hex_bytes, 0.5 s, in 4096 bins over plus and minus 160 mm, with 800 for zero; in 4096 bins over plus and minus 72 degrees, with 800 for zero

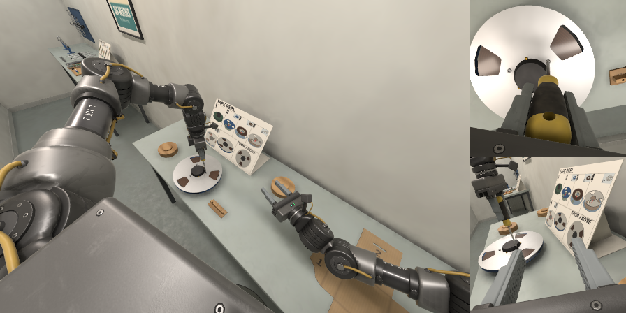R 139 540 355, -50 9 86, 87 0 50, 55. L -160 567 562, 0 100 0, 33 0 -94, 33. Base. Head 30 46. Camera 751, 0 72 69, 100 0 0

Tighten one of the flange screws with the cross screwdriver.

80080080080080080080D80A7E8801801804BCCFEE800800800800800
